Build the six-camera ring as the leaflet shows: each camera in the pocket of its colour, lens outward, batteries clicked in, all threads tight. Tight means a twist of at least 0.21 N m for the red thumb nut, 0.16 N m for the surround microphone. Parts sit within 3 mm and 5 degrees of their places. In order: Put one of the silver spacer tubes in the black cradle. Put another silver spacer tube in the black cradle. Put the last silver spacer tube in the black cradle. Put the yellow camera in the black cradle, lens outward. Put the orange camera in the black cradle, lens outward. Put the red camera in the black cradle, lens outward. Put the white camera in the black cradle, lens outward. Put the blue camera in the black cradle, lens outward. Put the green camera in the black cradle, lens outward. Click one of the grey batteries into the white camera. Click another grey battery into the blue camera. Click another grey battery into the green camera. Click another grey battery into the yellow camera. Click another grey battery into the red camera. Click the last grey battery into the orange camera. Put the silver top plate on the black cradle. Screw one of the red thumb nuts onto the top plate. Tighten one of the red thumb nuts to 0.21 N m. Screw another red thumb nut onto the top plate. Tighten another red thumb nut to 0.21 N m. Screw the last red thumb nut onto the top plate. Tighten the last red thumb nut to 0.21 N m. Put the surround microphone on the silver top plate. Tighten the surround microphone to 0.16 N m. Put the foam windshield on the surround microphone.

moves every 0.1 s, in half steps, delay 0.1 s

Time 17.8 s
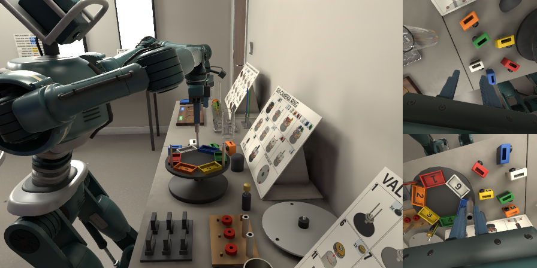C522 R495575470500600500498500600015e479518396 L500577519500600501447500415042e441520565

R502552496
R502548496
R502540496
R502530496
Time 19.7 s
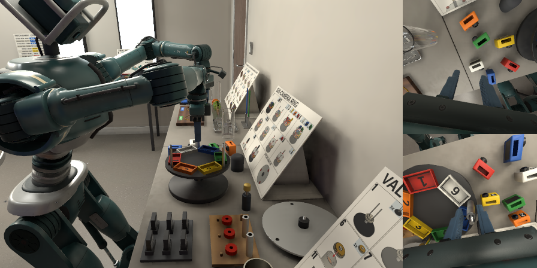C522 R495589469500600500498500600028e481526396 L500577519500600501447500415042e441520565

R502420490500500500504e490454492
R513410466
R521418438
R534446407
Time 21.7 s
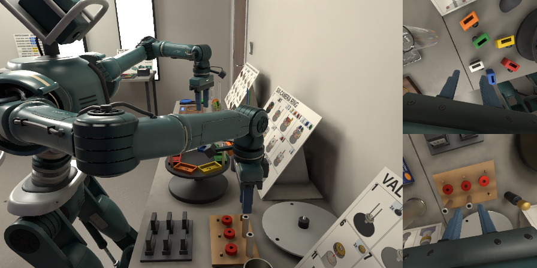C522 R525600387500600501498499600032e467535340 L500577519500600501447500415042e441520566

hold
hold
hold
R500510500e502498502
R500522500e502504502
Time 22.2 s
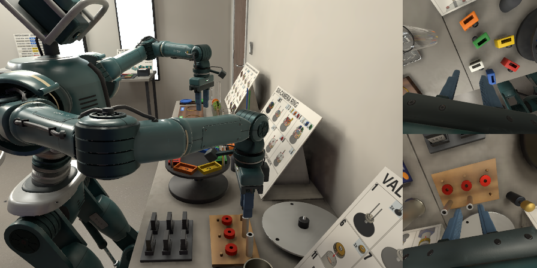C522 R525602386500600500498500600032e467536340 L500577519500600501447500415042e441520565

R498538498e502512502
R496548496
R498540496
R500526498
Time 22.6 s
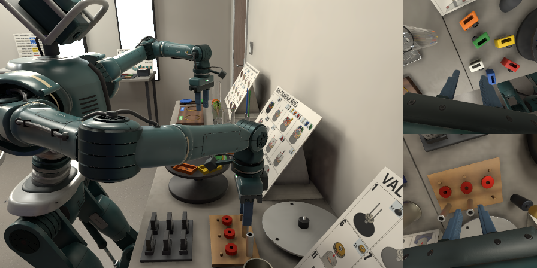C522 R525609386500600500498500600032e468538340 L500577519500600501447500415042e441520565

hold
R500504500
hold
R500500500500500500476
hold
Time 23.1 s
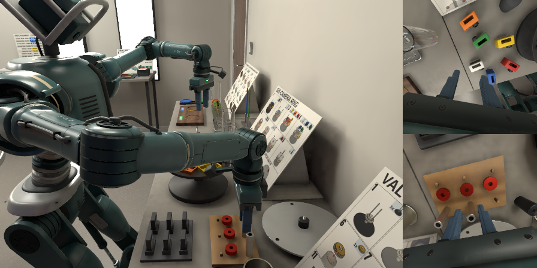C522 R525612386500600500498500600032e468540340 L500577519500600501447500415042e441520565

hold
hold
hold
hold
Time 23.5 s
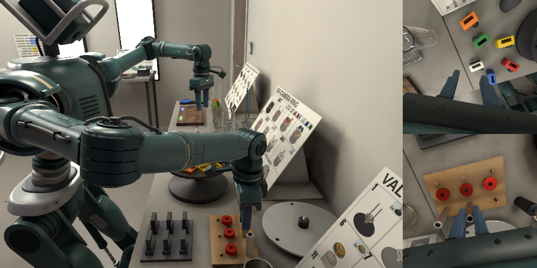C522 R525612386500600500498500600015e468540341 L500577519500600501447500415042e441520565

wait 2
R500484498
R500466500
R500442512498496500500
R496428528498490500500
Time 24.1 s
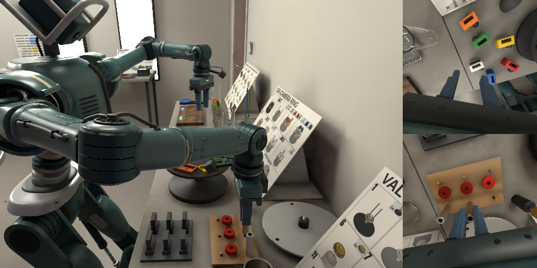C522 R525608386500600500498500600015e467538340 L500577519500600501447500415042e441520565

R489416558500480500500
R483414580500472500500
R478414596500466500500
R476416604500466500500e527456556
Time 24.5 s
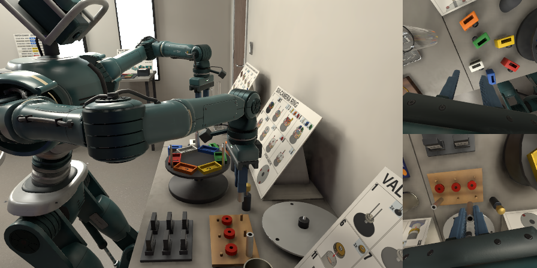C522 R522591399501600500482500598015e470532344 L500577519500600501447500415042e441520565

R476420608500466502500e527454566
R476426606500466502500
R480434600500468500500
R483442588502474500500
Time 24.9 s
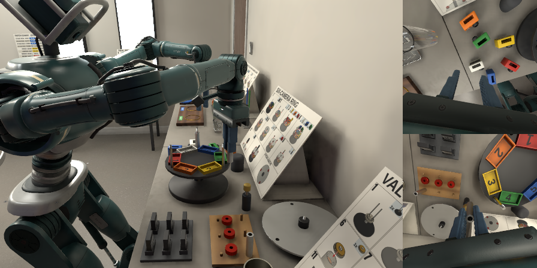C522 R517574421500600500459500591015e475523357 L500577519500600501447500415042e441520565

R487462570502482500500
R489478552500490500500
R494498530
R498508514
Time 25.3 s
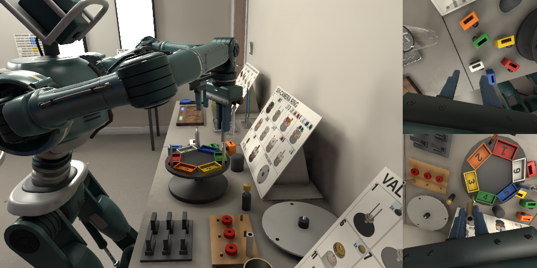C522 R515567434500600500448500586015e478519369 L500577519500600501447500416042e441520565

R502510504
hold
hold
hold
R500502500
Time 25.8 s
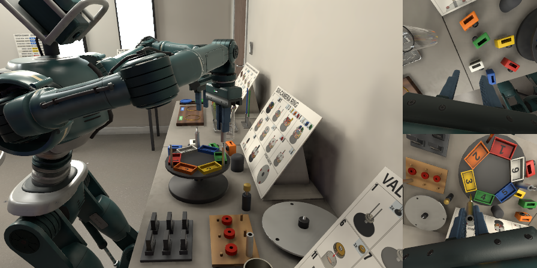C522 R515568435500600500449500586015e478519370 L500577519500600501447500416042e441520565

hold
R500506502
R500512504
R500514502
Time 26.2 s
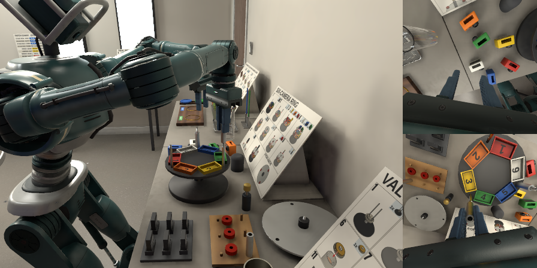C522 R515569436500600500449500586015e478519370 L500577519500600501447500415042e441520565

R500514500
R500508500
hold
hold
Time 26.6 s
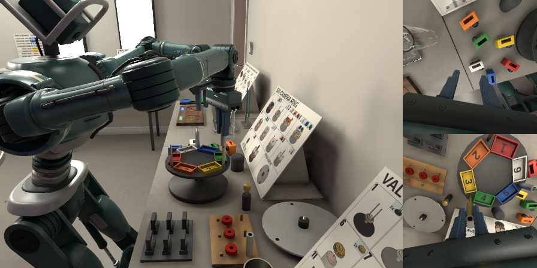C522 R515572436500600500449500586015e479521370 L500577519500600501447500415042e441520565

R500518502
R500538502
R500554500
R500556500
R502552502
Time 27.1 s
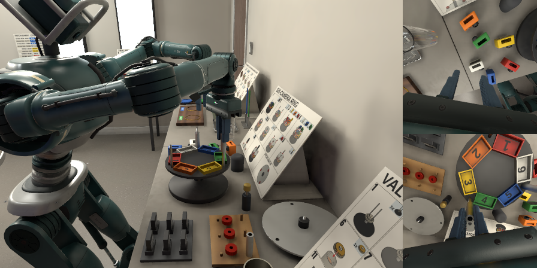C522 R515578436500600500449500586015e479524370 L500577519500600501447500415042e441520565

R502544502
R502530502
R502518502
R500508502
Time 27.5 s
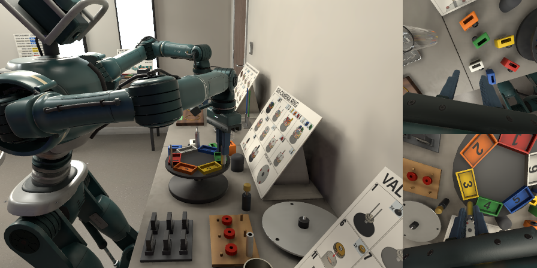C522 R515587436500600500449500586015e480529370 L500577519500600501447500416042e441520565

R500504502
hold
hold
R502502502
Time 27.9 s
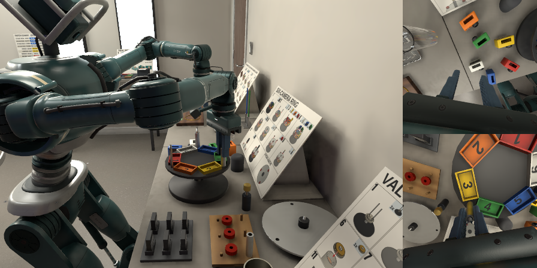C522 R515589436500600500449500586015e480529370 L500577519500600501447500416042e441520565

R502506500e500494502
hold
hold
hold
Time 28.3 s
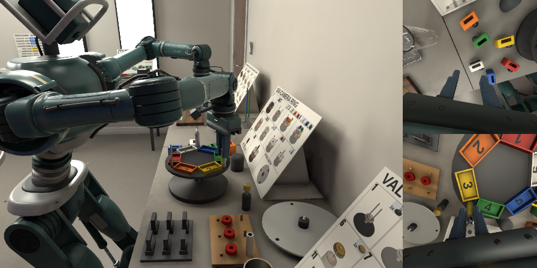C522 R515589436500600500449500586015e480528370 L500577519500600501447500415042e441520565

R500506500
R500508500
R500510500
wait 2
R500506500
R500502500
R498500498
hold
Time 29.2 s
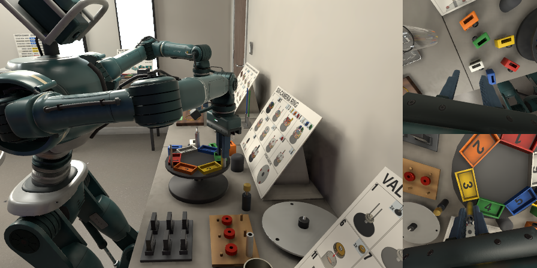C522 R515589436500600500449500586015e480528370 L500577519500600501447500415042e441520566

hold
R500500500
R500500500500500500515
R500500500500500500513
